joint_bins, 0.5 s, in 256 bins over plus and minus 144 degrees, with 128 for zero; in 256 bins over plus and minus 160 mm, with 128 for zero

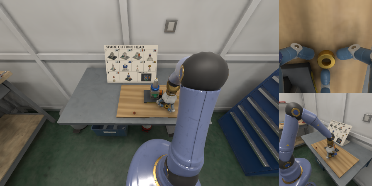R joints -1 20 -12 121 7 40 -156, 435 -63 15, 0 0 -100, -77 64 0, 42, tips 0 -29 132, 25 15 133, -25 14 132. Torso joints 505. Base. Camera 18 147 647, 66 -3 -75, -5 -100 0

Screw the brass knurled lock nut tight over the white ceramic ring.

128 128 128 128 128 128 128 47 128 133 128 123 124 128 133 125 128 128 128 128 128
